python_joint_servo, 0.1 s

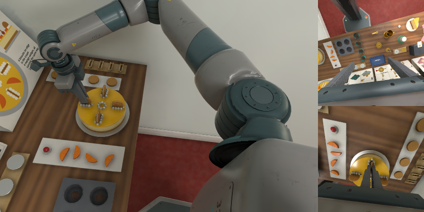R joints 83 62 -100 99 -91 84 29, 527 -433 105, -19 -2 -98, 15 -99 0, 6. L joints 96 43 -62 119 -69 115 -98, 476 215 432, 0 0 -100, 0 100 0, 128. Torso joints 776. Base. Camera 245 -4 801, -1 -56 -83, -98 -17 13
right.servo_j([1.447, 1.078, -1.751, 1.727, -1.581, 1.458, 0.504])
right.gripper.move(0.006)
left.servo_j([1.676, 0.747, -1.089, 2.085, -1.207, 2.002, -1.704])
left.gripper.move(0.128)
torso.move(0.776)
base.move(0.000, 0.000, 0.000)

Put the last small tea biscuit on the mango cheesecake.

right.servo_j([1.442, 1.075, -1.751, 1.723, -1.583, 1.453, 0.502])
right.gripper.move(0.021)
